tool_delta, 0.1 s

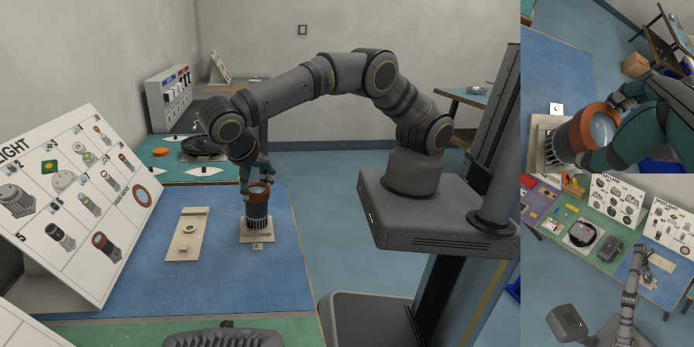R -12 323 551, 0 100 0, 61 0 80, 53, tips 13 6 105, 18 71 105, 3 72 105. Base. Camera 1256, 0 45 89, 100 0 0

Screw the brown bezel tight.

R500500500500500500486t500506500i499496500m500498500 B500500500
